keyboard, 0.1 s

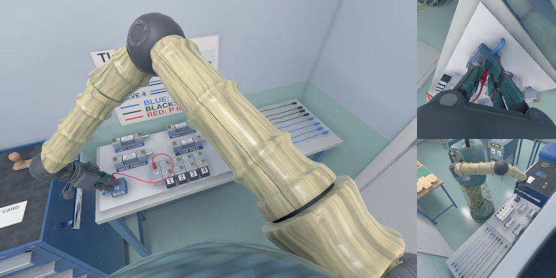R -388 684 405, 32 90 30, -69 1 72, 18. Base. Head -18 47. Camera 763, 0 73 68, 100 0 0

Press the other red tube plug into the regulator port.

> z8
